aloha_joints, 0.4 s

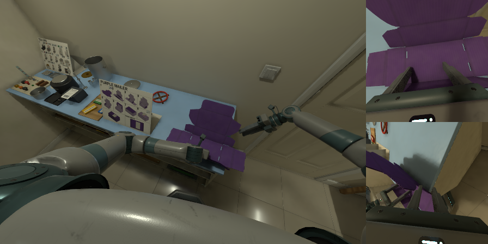R joints 57 51 -79 77 116 -65 4, 595 -274 96, -10 64 -76, 6 -76 -65, 32. L joints 37 19 -88 114 7 -91 80, 467 -15 19, 51 -8 -86, -16 -99 0, 104. Torso joints 869. Base. Head 12 54. Camera 126 13 765, 57 12 -81, 21 -98 0
[0.649, 0.327, -1.529, 1.994, 0.130, -1.584, 1.402, 0.81, 1.000, 0.889, -1.374, 1.339, 2.033, -1.126, 0.072, 0.25, 0.869, 0.000, 0.000, 0.000, 0.209, 0.941]

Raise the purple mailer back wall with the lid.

[0.646, 0.329, -1.532, 1.978, 0.140, -1.568, 1.396, 0.81, 1.046, 0.796, -1.381, 1.252, 1.944, -1.351, -0.486, 0.25, 0.869, 0.000, 0.000, 0.000, 0.206, 0.940]
